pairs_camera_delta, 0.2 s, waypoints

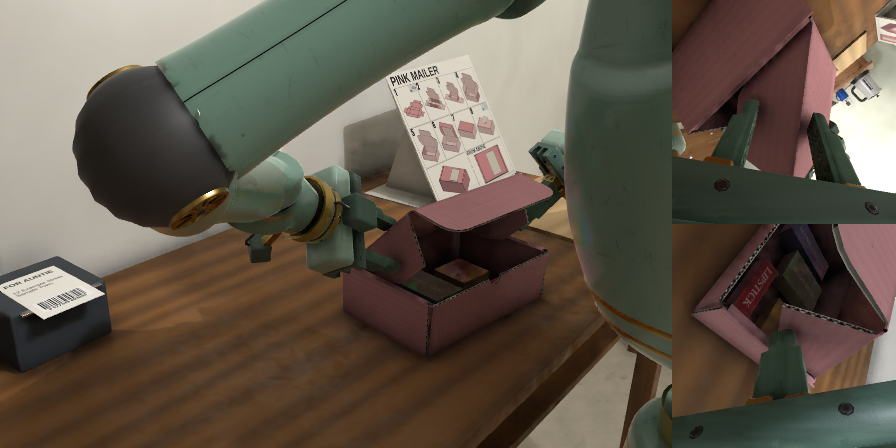R 252 -6 967, -72 69 -2, -65 -68 -35, 0. L 60 24 845, 64 28 71, -4 -92 39, 44. Base. Camera 463, 0 -92 -38

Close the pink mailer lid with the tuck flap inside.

R: position x=+7 y=-8 z=+0 rotation rx=+0.0 ry=+0.2 rz=-0.5 | L: position x=+0 y=+1 z=+0 rotation rx=-0.3 ry=+0.0 rz=+0.0 grip=-1 | base forward=+0 left=+0 turn_left=+0.0
